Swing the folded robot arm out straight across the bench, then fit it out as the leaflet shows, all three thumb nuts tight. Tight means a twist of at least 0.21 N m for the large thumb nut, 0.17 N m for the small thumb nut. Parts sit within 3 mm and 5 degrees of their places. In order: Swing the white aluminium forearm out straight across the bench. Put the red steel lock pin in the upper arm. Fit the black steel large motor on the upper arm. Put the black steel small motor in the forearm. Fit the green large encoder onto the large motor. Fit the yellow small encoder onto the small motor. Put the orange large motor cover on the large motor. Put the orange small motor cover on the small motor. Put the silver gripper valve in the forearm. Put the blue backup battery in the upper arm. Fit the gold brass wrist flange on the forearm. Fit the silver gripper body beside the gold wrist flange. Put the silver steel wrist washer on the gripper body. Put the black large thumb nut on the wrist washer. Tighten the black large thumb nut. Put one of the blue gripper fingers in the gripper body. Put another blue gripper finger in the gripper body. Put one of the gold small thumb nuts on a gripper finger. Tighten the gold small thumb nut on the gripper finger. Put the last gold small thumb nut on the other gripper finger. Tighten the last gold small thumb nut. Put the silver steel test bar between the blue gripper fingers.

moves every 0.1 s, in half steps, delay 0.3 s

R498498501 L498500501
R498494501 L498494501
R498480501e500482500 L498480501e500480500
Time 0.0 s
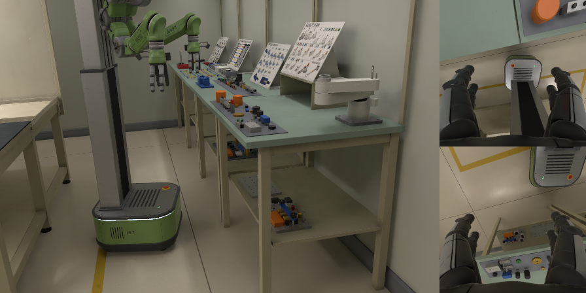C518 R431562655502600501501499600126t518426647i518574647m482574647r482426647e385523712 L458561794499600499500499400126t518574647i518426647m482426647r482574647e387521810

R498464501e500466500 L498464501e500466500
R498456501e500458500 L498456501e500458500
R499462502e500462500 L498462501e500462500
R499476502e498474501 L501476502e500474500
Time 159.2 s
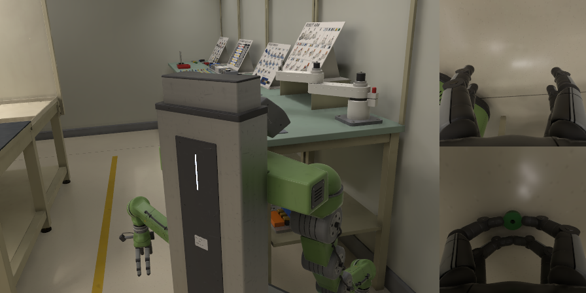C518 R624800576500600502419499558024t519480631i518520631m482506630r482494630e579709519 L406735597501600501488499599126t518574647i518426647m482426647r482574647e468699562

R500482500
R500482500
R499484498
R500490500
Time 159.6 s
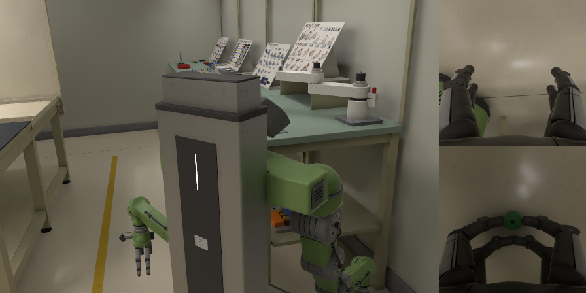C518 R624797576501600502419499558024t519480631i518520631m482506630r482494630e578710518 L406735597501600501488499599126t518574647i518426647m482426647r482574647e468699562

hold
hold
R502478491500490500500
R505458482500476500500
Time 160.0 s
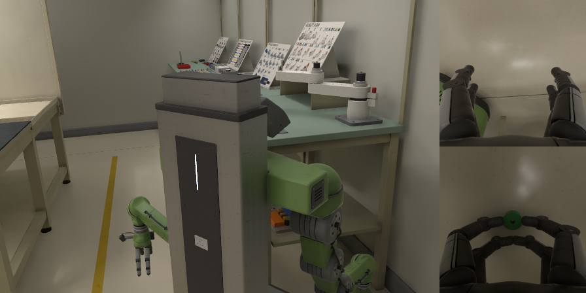C518 R624795576500600502419499558024t519480631i518520631m482506630r482494630e577710517 L406735597501600501488499599126t518574647i518426647m482426647r482574647e468699562

R512440470500462500500
R516430462500450500500
R519426457500444500500
R521428457498444501500
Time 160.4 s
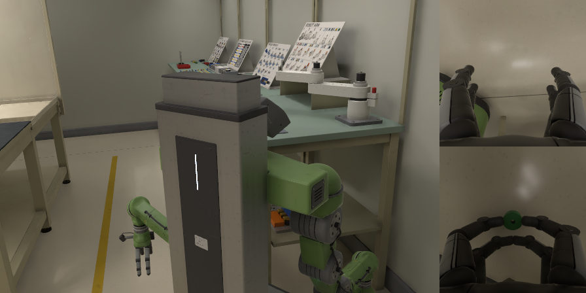C518 R625787572500600502411499545024t519480631i518520631m482506630r482494630e575711513 L406735597501600501488499599126t518574647i518426647m482426647r482574647e468699562

R521428459498442501500
R522428460498442501500
R520430461498442501500
R519434463498442501500
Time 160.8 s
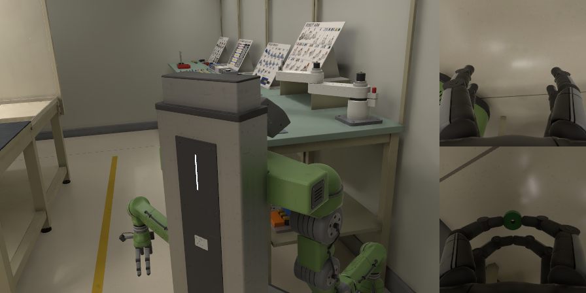C518 R628772563500600503400500505024t519480631i518520631m482506630r482494630e574711508 L406735597501600501488499599126t518574647i518426647m482426647r482574647e468699562

R519434465498440501500
R518434468498442501500
R515434471498442501500
R514436475498442501500
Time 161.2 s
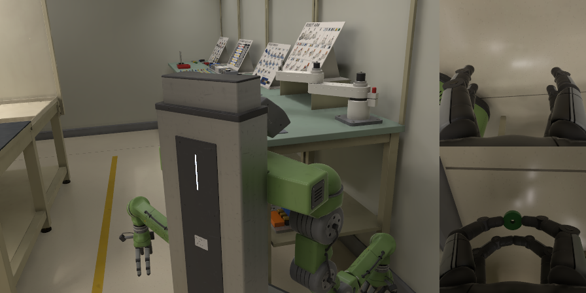C518 R632757555499600502407500463024t519480631i518520631m482506630r482494630e574708506 L406735597501600501488499599126t518574647i518426647m482426647r482574647e468699562

R512438478498442501500
R510440483498442501500
R507442488499446502500
R504448493499450502500
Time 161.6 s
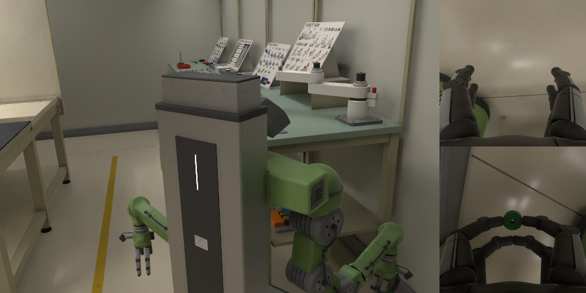C518 R635744549499600501430500428024t519480631i518520631m482506630r482494630e576703505 L406735597501600501488499599126t518574647i518426647m482426647r482574647e468699562

R503460495500460500500
R501474498500472500500
R500486500500486500500
hold
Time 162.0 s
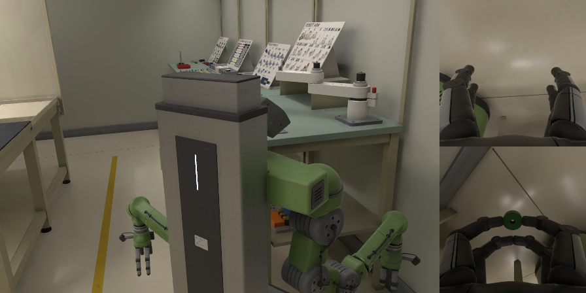C518 R636733546498600500460500408024t519480631i518520631m482506630r482494630e577695505 L406735597501600501488499599126t518574647i518426647m482426647r482574647e468699562

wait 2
R500498500
R499494498 L500494500
R499486498e495468497 L500486500e500486500
R500480500e495472495 L500478500e500478500
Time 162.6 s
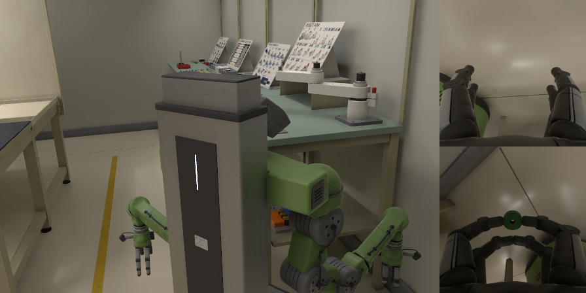C518 R636731546498600500466499406024t519480631i518520631m482506630r482494630e577693505 L406735597501600501488499599126t518574647i518426647m482426647r482574647e468699562

R500472500e500466500 L499472498e500474500
R500470500e500464500 L499470498e500470500
R500458500e500456500 L500460500e500460500
R499456498e500456500 L500456500e500454500
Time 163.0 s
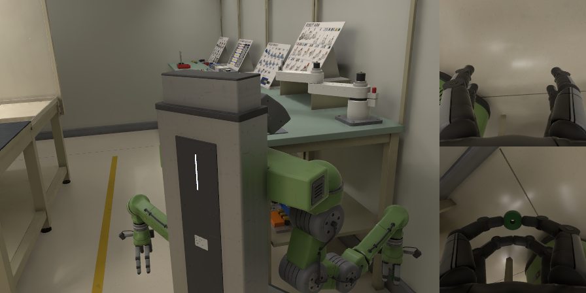C518 R635728546498600500466499406024t519480631i518520631m482506630r482494630e577688505 L406732597501600501488499599126t518574647i518426647m482426647r482574647e468695562

R500450500e500450500 L500450500e500450500
R500444500e500446500 L500444500e500446500
R500438500e502442501 L500438500e500442500
R499440498e502446501 L499442498e500444500
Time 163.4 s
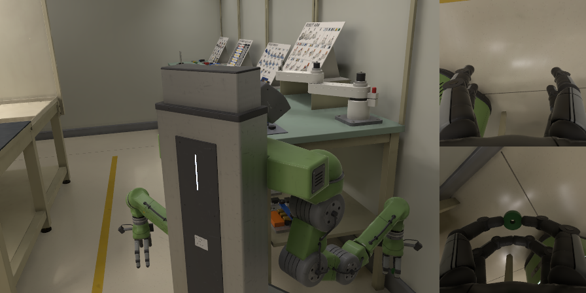C518 R636719546498600500466499406024t519480631i518520631m482506630r482494630e577678505 L406723597501600501488499599126t518574647i518426647m482426647r482574647e468685562

R499450498e500452500 L499450498e500452500
R500456500e500456500 L500456500e500456500
R500458500e500456500 L500456500e500456500
R500456500e500454500 L500454500e500456500
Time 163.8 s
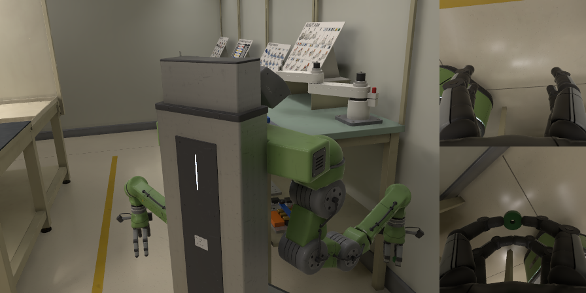C518 R636707546498600500466500406024t519480631i518520631m482506630r482494630e577666505 L406711597501600501488499599126t518574647i518426647m482426647r482574647e468674562

R499454498e500454500 L499454498e500456500
R499452498e500456500 L500454500e500454500
R500452500e500454500 L500452500e500454500
R500452500e501452502 L500452500e500454500
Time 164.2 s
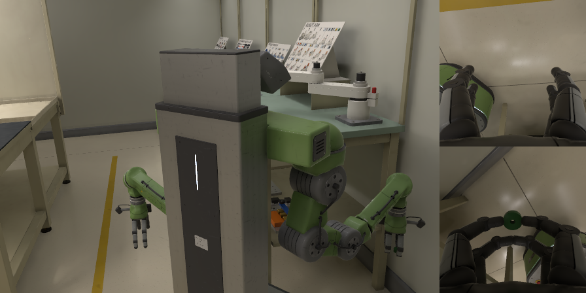C518 R636698546498600500466499406024t519480631i518520631m482506630r482494630e577657505 L406702597501600501488499599126t518574647i518426647m482426647r482574647e467664562

R499456498e500454500 L499456498e500456500
R499454498e500456500 L499454498e500454500
R500456500e500456500 L499456498e500456500
R500454500e501454502 L500454500e500454500
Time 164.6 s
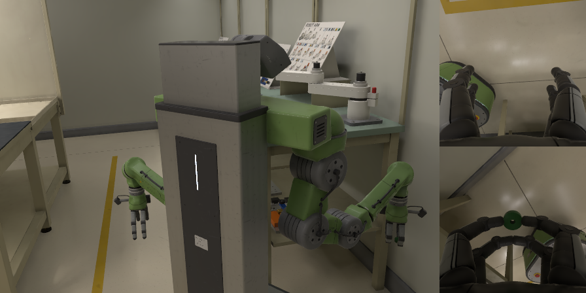C518 R636688546498600500466499406024t519480631i518520631m482506630r482494630e577647505 L406692598501600501488499599126t518574647i518426647m482426647r482574647e467654562

R499456498e500456500 L500456500e500456500
R499454498e500456500 L500454500e500456500
R500456500e500458500 L499456498e500458500
R500458500e501458502 L499458498e500458500
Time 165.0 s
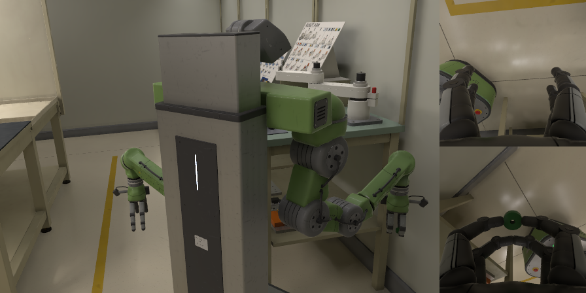C518 R636678546498600500466499406024t519480631i518520631m482506630r482494630e577637505 L406682598501600501488499599126t518574647i518426647m482426647r482574647e467645562

R499456498e500458500 L499458498e500458500
R499458498e500458500 L500458500e500458500
R500456500e500458500 L500456500e500456500
R500456500e501456502 L500456500e500456500
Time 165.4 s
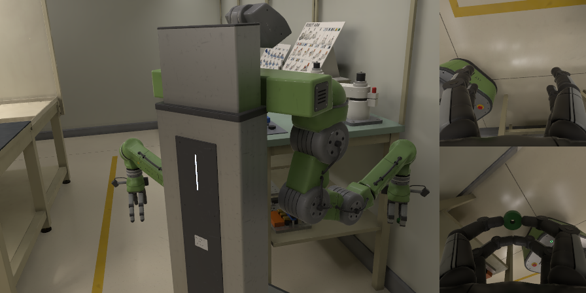C518 R636669546498600500466499406024t519480631i518520631m482506630r482494630e577628505 L406673597501600501488499599126t518574647i518426647m482426647r482574647e468636562

R500454500e500456500 L499456498e500456500
R499456498e500456500 L499456498e500458500
R499458498e500458500 L499458498e500458500
R499458498e500458500 L500458500e500458500
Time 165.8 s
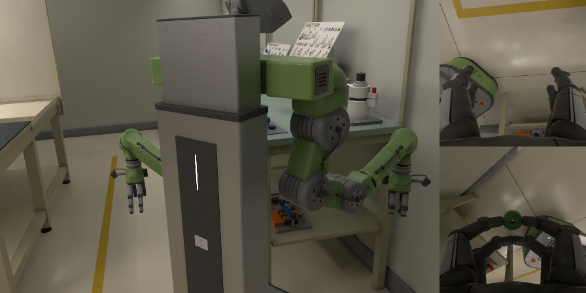C518 R636660546498600500466499406024t519480631i518520631m482506630r482494630e577619505 L406664598501600501488499599126t518574647i518426647m482426647r482574647e468626562

R500456500e500458500 L500456500e500458500
R499460498e500460500 L500458500e500460500
R499460498e500460500 L499460498e500462500
R499460498e500460500 L499462498e500462500
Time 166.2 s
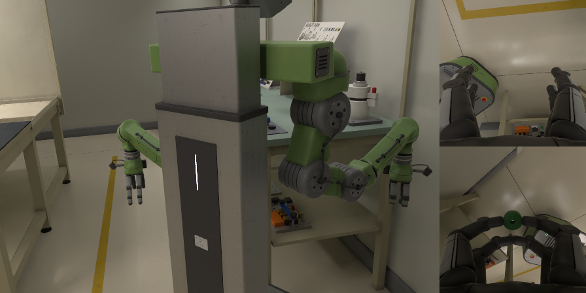C518 R636651546498600500466499406024t519480631i518520631m482506630r482494630e577610505 L406655597501600501488499599126t518574647i518426647m482426647r482574647e468617562

R500460500e501460502 L499460498e500460500
R500460500e501460502 L499460498e500460500
R499460498e500460500 L500460500e500460500
R499462498e500464500 L500464500e500462500
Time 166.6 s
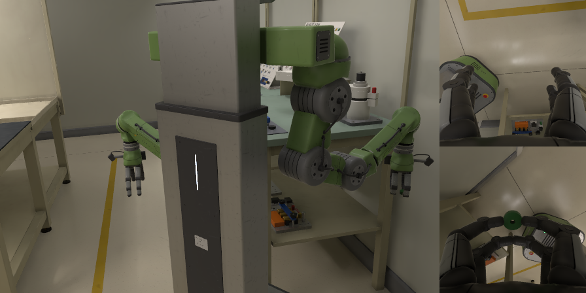C518 R636643546498600500466499406024t519480631i518520631m482506630r482494630e577602505 L406647597501600501488499599126t518574647i518426647m482426647r482574647e467609562

R499468498e500468500 L499468498e501466498
R500476500e498472501 L499474498e501472498
R499482498e498478501 L499482498e499480498
R499488498t500508496i500490497e498488501 L500490500e500490500
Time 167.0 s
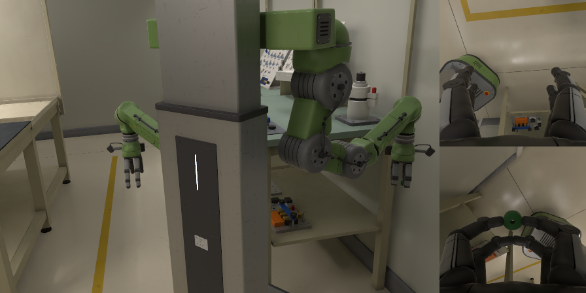C518 R636635546498600500466500406024t519480631i518520631m482506630r482494630e577594505 L406639598501600501488499599126t518574647i518426647m482426647r482574647e468601562

hold
Re500498500 Le500498500
hold
L499498498
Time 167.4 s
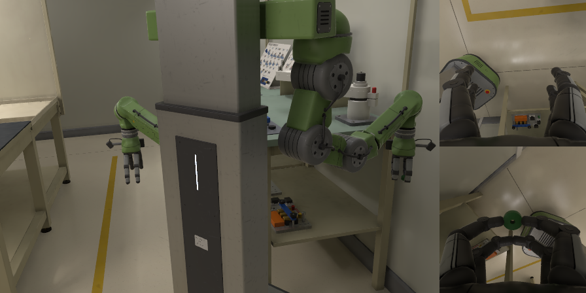C518 R636632546498600500466499406024t519481631i518521631m482506630r482494630e577591505 L406636598501600501488499599126t518574647i518426647m482426647r482574647e468599562

hold
L499496498
R500494500e500496500 L499492498e500496500
R500486500e500488500 L499486498e500490500
R499478498e500480500 L499480498e500480500
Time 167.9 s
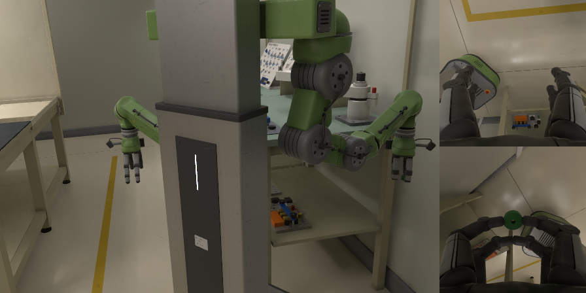C518 R636632546498600500466499406024t519481631i518521632m482506630r482494630e577591505 L406636598501600501488499599126t518574647i518426647m482426647r482574647e468598561

R499470498e500474500 L499472498e500472500
R499464498e502468501 L500464500e498468501
R499462498e502466501 L500462500e498466501
R499462498t500506497i501489495e501464502 L499462498e500464500
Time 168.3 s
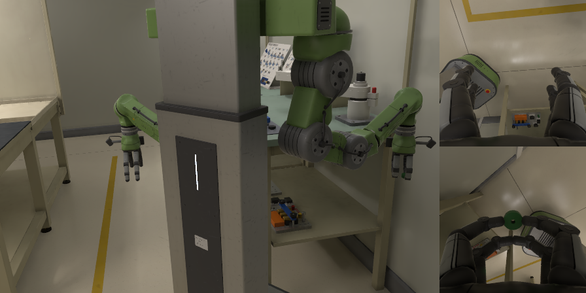C518 R636628546498600500466499406024t519481631i518521632m482506630r482494630e577587505 L406632597501600501488499599126t518574647i518426647m482426647r482574647e468594562

R500462500e501464502 L499462498e500464500
R500462500e501464502 L499462498e500464500
R499466498e500466500 L500466500e500466500
R499464498e500464500 L499464498e500464500
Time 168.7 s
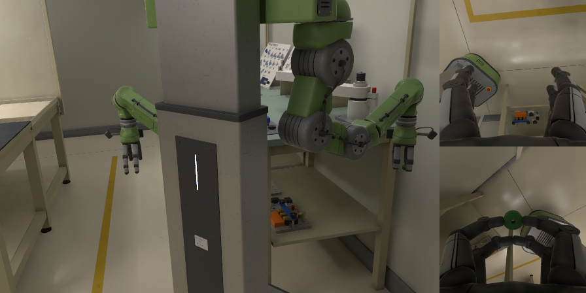C518 R636620546498600500466499406024t519481631i518521632m482506630r482494630e577580505 L406624597501600501488499599126t518574647i518426647m482426647r482574647e468587562

R499464498e500464500 L499464498e500464500
R499464498e500464500 L499466498e500466500
R499464498e500466500 L500466500e500466500
R499464498e500464500 L500462500e500464500
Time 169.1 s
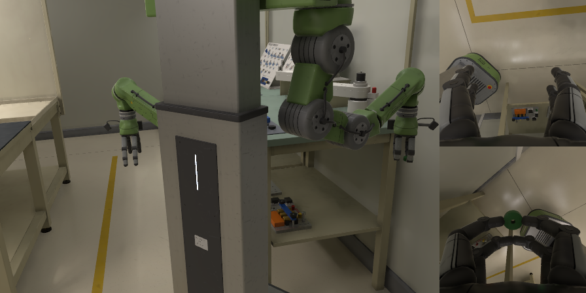C518 R636613546498600500466499406024t519481631i518521632m482506630r482494630e577572505 L406617597501600501488499599126t518574647i518426647m482426647r482574647e468579562

R500464500e500464500 L499462498e500464500
R499466498e500466500 L499466498e500466500
R499464498e500466500 L499464498e500466500
R499464498e500466500 L499466498e500466500
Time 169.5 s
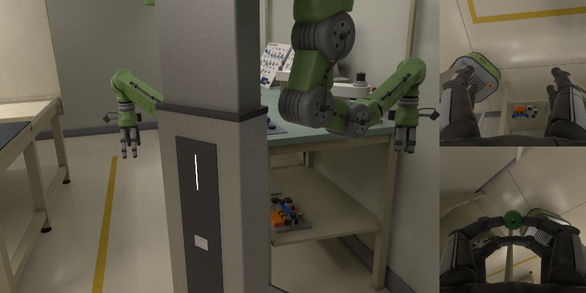C518 R636605546498600500466499406024t519481631i518521632m482506630r482494630e577565505 L406609598501600501488499599126t518574647i518426647m482426647r482574647e468572562

R500466500e500466500 L499468498e500466500
R499464498e500466500 L499466498e500466500
R499464498e500466500 L499464498e500466500
R499466498e500466500 L499464498e500466500
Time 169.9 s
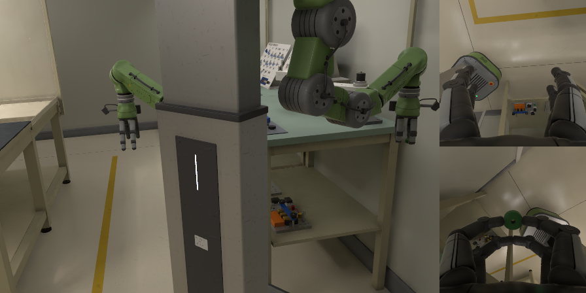C518 R636598546498600500466499406024t519481631i518521632m482506630r482494630e577557505 L406602597501600501488499599126t518574647i518426647m482426647r482574647e468565562

R499466498i501488495e500466500 L500464500e500466500
R499464498e500466500 L500464500e500466500
R499466498e500466500 L499466498e500466500
R499468498e500468500 L499468498e500468500
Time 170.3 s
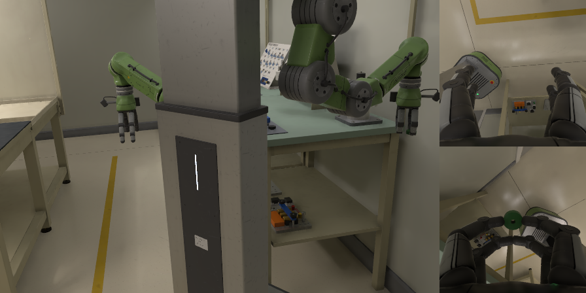C518 R636591546498600500466499406024t519481631i518521632m482506630r482494630e577550505 L406595597501600501488499599126t518574647i518426647m482426647r482574647e468557562

R499468498e500468500 L499468498e500468500
R500468500e501468502 L499468498e500468500
R500468500e500468500 L499468498e500468500
R499464498e500466500 L499466498e500468500
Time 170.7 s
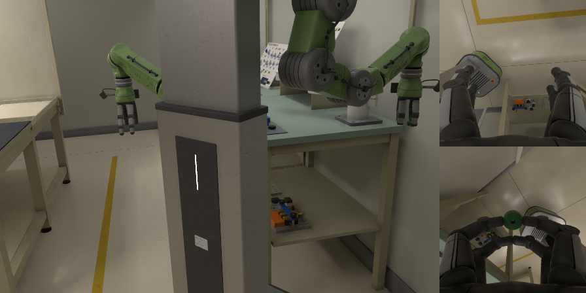C518 R636584546498600500466499406024t519481631i518521632m482506630r482494630e577543505 L406588598501600501488499599126t518574647i518426647m482426647r482574647e468550562

R499464498e500466500 L499466498e500466500
R499466498e500466500 L499464498e500466500
R499468498e500468500 L499466498e500468500
R499468498t500506498i501488494e500470500 L499470498e500470500
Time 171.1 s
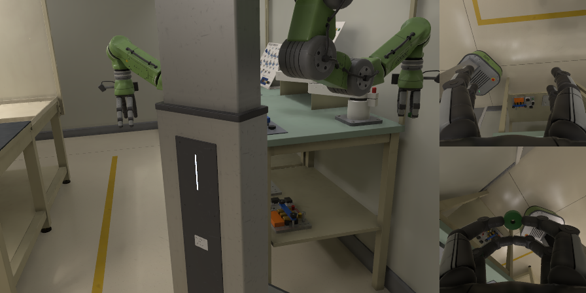C518 R636576546498600500466500406024t519481631i518521632m482506630r482494630e577536505 L406581598501600501488499599126t518574647i518426647m482426647r482574647e468543562

R499468498e500470500 L499470498e500470500
R499468498e500470500 L500468500e500468500
R499468498e500470500 L500468500e500468500
R499468498e500468500 L499468498e500470500
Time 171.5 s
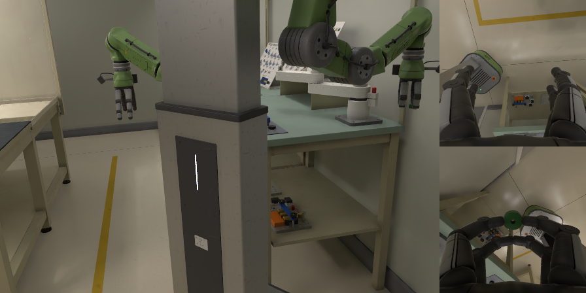C518 R636570546498600500466499406024t519481631i518520631m482506630r482494630e577529505 L406574597501600501488499599126t518574647i518426647m482426647r482574647e468537562

R499468498e500468500 L499468498e500470500
R499470498e500470500 L499470498e500470500
R499472498e500472500 L499472498e500470500
R499470498e500470500 L499470498e500470500
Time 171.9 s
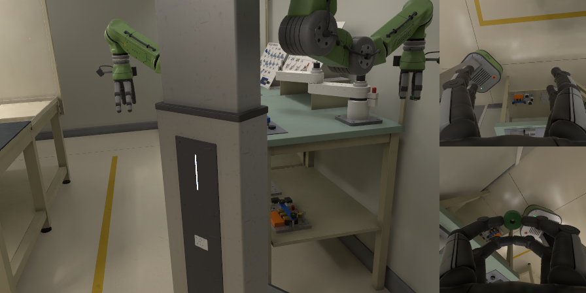C518 R636563546498600500466500406024t519480632i518520631m482506630r482494630e577523505 L406567598501600501488499599126t518574647i518426647m482426647r482574647e467530562

R499470498t500507496i501489495e500470500 L499470498e500470500
R499468498e500470500 L499468498e500470500
R499468498e500470500 L499468498e500470500
R499468498e500470500 L499468498e500470500
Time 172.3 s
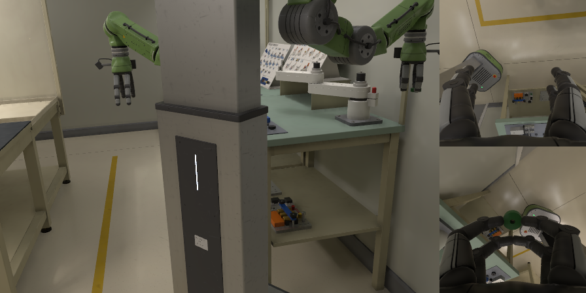C518 R636557546498600500466499406024t519480632i518520631m482506630r482494630e577516505 L406561598501600501488499599126t518574647i518426647m482426647r482574647e468524562

R499472498e498472501 L499472498e499472498
R499478498i501489496e498474499 L499478498e501476498
R499486498i501489496e498480499 L499486498e501482498
Ri501489496e500492500
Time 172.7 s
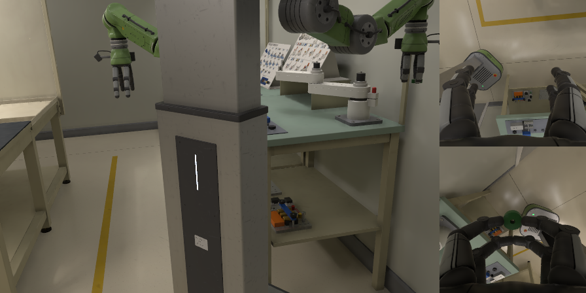C518 R636551546498600500466500406024t519480631i518520631m482506630r482494630e577510505 L406555598501600501488499599126t518574647i518426647m482426647r482574647e468518562

R499498498i501489495e500498500 Le500498500
Ri501489495e501500502 L499498498
Ri501489495e500498500 Le500498500
Ri501489495
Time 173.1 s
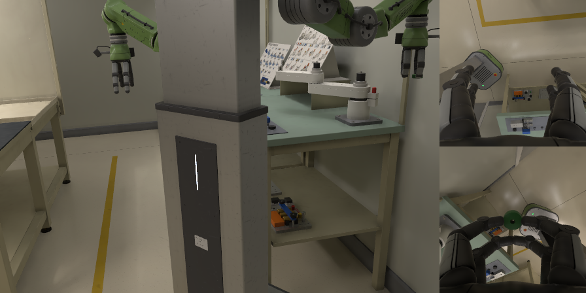C518 R636549546498600500466499406024t519480631i518520631m482506630r482494630e577508505 L406552598501600501488499599126t518574647i518426647m482426647r482574647e468515562

Ri501489495
Ri501489495 B500503498
Ri501489495 B499509495
Ri502489495 B499517491
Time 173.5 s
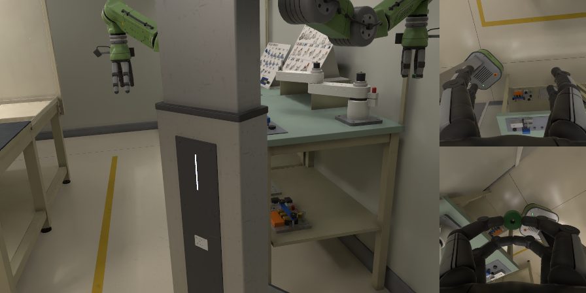C518 R636548546498600500466499406024t519480631i518520631m482506630r482494630e577508505 L406552598501600501488499599126t518574647i518426647m482426647r482574647e468515562

Ri502489495 B498525488
Ri502489495 B498532484
Ri502489495 B497538481
R494496502i502489495 B497544478
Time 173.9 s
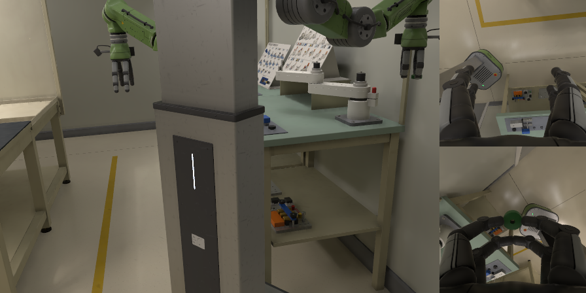C518 R633549546497600501464500407024t519480631i518520631m482506630r482494630e572508507 L405552602501600501489499599126t518574647i518426647m482426647r482574647e464515566

Ri502489496 B497549475
Ri502489496 B497554472
Ri502489495 B496557470
Ri502489495 B496561469
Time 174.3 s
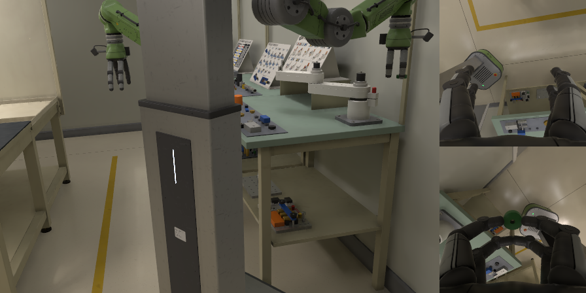C518 R621548549498600500459500409024t519480631i518520631m482506630r482494630e557508514 L396552618501600501495499600126t518574647i518426647m482426647r482574647e453515580

Ri502489495 B496563468
Ri502489495 B497565467
Ri502489495 B497564467
Ri502489495 B496564467
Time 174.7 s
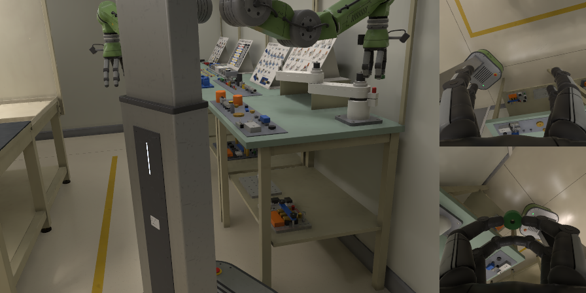C518 R605548554498600501451500413024t519480631i518520631m482506630r482494630e537508525 L387552643501600501504499600126t518574647i518426647m482426647r482574647e440515600

Ri502489495 B496563467
Ri502489495 B497562468
Ri502489495 B497559470
Ri502489495 B496554472
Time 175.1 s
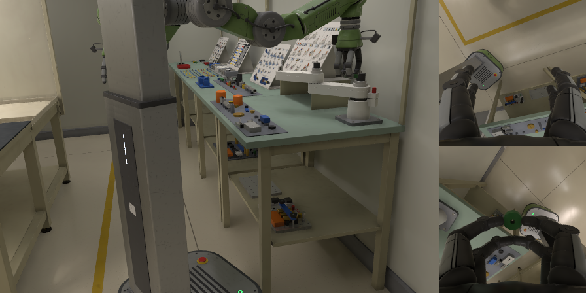C518 R587548561498600501442499418024t519480631i518520631m482506630r482494630e517508538 L379552671501600500514499599126t518574647i518426647m482426647r482574647e428515623

Ri502489495 B496550474
Ri502489495 B497545477
Ri502489495 B497540480
Ri502489495 B498533483
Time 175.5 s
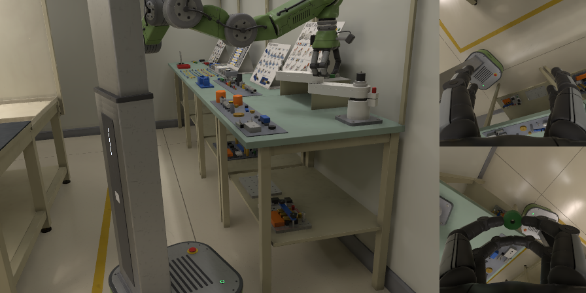C518 R573548569498600501435499424024t519480631i518520631m482506630r482494630e501508552 L375553697502600500523500597126t518574647i518426647m482426647r482574647e420515643

Ri502489495 B498526487
Ri502489495 B499519491
Ri502489495 B499512494
Ri502489495
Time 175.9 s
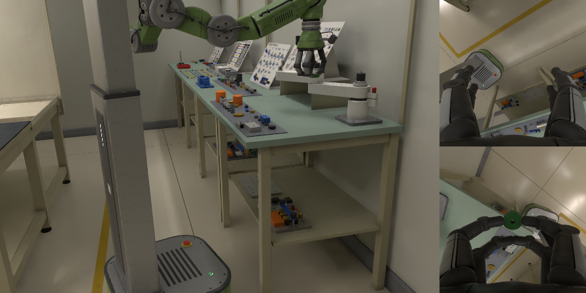C518 R563548575498600501431499427024t519480631i518520631m482506630r482494630e492508561 L373552714502600500528499596126t518574647i518426647m482426647r482574647e415515656

Ri502489495 B505504499
Ri502489495 B515510500
Ri502489495 B525518499
Ri502489495 B534525499
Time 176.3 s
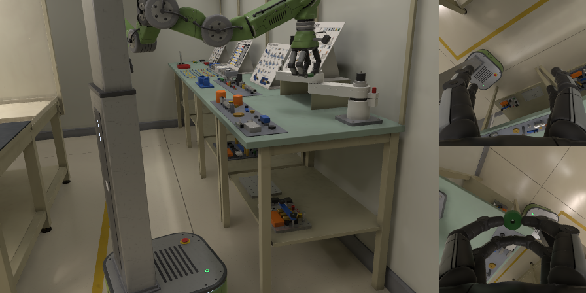C518 R561548577498600501430499428024t519480631i518520631m482506630r482494630e491508563 L373552718502600500530499596126t518574647i518426647m482426647r482574647e415515660

Ri502489495 B541531499
Ri502489495 B547535499
Ri503489495 B552538498
Ri503489495 B554539498
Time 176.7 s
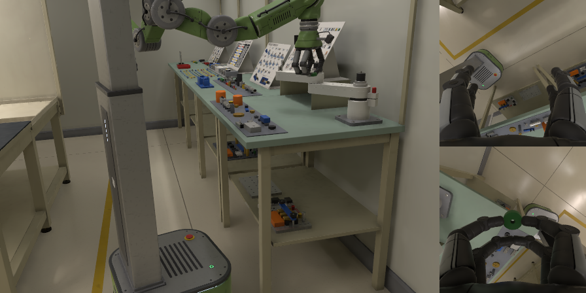C518 R568548587498600502430500429024t519480631i518520631m482506630r482494630e499508578 L380552729502600501530499595126t518574647i518426647m482426647r482574647e423515675

Ri503489495 B553539498
Ri503489495 B551538498
Ri503489495 B547535498
Ri503489495 B542531499
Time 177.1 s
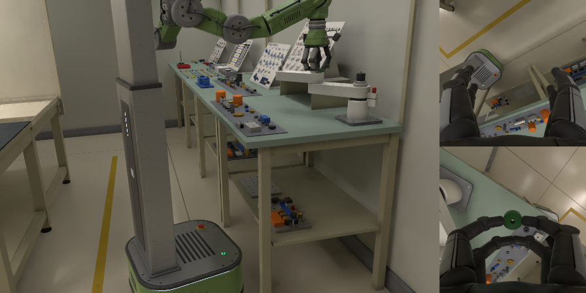C518 R581548612498600501430499429024t519480631i518520631m482506630r482494630e512508602 L394552755502600500530499595126t518574647i518426647m482426647r482574647e437515699

Ri503489495 B535525499
Ri503489495 B527519499
Ri503489495 B517513499
Ri503489495
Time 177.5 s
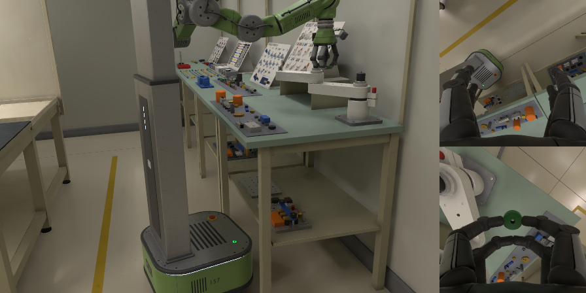C518 R593548633498600501429499429024t519480631i518520631m482506630r482494630e523508621 L407553777501600500531500595126t518574647i518426647m482426647r482574647e448515719

Ri503489495
Ri503489495
Ri503489495
Ri503489495
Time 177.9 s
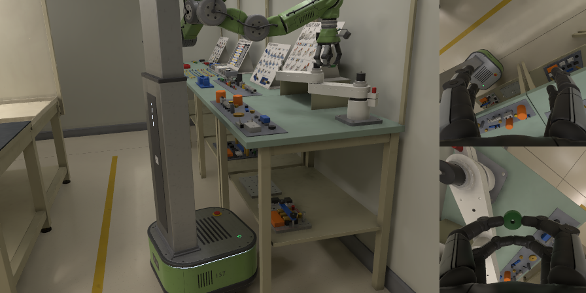C518 R597548639498600501429499429024t519480631i518520631m482506630r482494630e525508625 L411552783501600500531500595126t518574647i518426647m482426647r482574647e451515723

Ri503489495
Ri503489495
Ri503489495
Ri503489495
